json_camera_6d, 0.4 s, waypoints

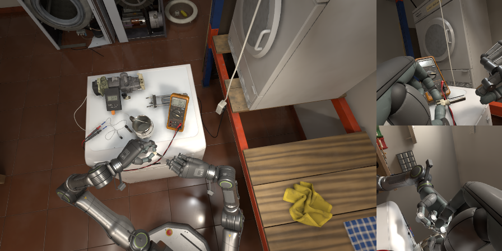R -73 160 902, -73 -33 60, -62 -4 -78, 8, tips 18 37 148, 18 74 149, 7 52 88, -12 48 79, -26 46 71. L -150 118 922, 68 5 73, -34 91 25, 2, tips 21 -41 128, 22 -66 130, 8 -54 74, -12 -51 66, -26 -50 60. Camera 965, 1 -38 -93
{"right": {"position": [-0.073, 0.160, 0.902], "rotation": [-0.277, 0.945, 0.176, -0.622, -0.037, -0.782], "gripper": 0.008, "thumb": [0.018, 0.037, 0.148], "index": [0.018, 0.074, 0.149], "middle": [0.007, 0.052, 0.088], "ring": [-0.012, 0.048, 0.079], "little": [-0.026, 0.046, 0.071]}, "left": {"position": [-0.150, 0.118, 0.922], "rotation": [0.653, 0.417, -0.632, -0.340, 0.907, 0.248], "gripper": 0.002, "thumb": [0.021, -0.041, 0.128], "index": [0.022, -0.066, 0.130], "middle": [0.008, -0.054, 0.074], "ring": [-0.012, -0.051, 0.066], "little": [-0.026, -0.050, 0.060]}}

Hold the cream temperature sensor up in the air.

{"right": {"position": [-0.070, 0.164, 0.884], "rotation": [-0.282, 0.949, 0.141, -0.575, -0.049, -0.817], "gripper": 0.008, "thumb": [0.018, 0.037, 0.148], "index": [0.018, 0.075, 0.149], "middle": [0.007, 0.052, 0.089], "ring": [-0.012, 0.048, 0.079], "little": [-0.025, 0.047, 0.072]}, "left": {"position": [-0.151, 0.118, 0.922], "rotation": [0.654, 0.417, -0.632, -0.340, 0.908, 0.247], "gripper": 0.000, "thumb": [0.022, -0.046, 0.127], "index": [0.023, -0.060, 0.127], "middle": [0.008, -0.054, 0.074], "ring": [-0.012, -0.052, 0.066], "little": [-0.026, -0.050, 0.060]}}
